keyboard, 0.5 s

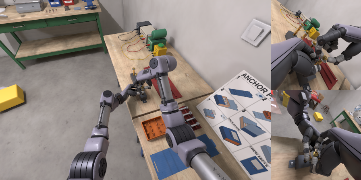R 42 559 459, 1 100 1, -97 0 26, 12, tips 15 27 109, 23 65 109, 5 44 74, -11 40 66, -27 38 59. L 44 586 457, 99 16 2, 2 0 -100, 3, tips 15 -38 124, 21 -55 125, 5 -57 126, -12 -43 56, -28 -40 51. Base. Head -16 52. Camera 1457, 0 78 62, 100 0 0

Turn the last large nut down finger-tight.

R> a1 q26 L> x3
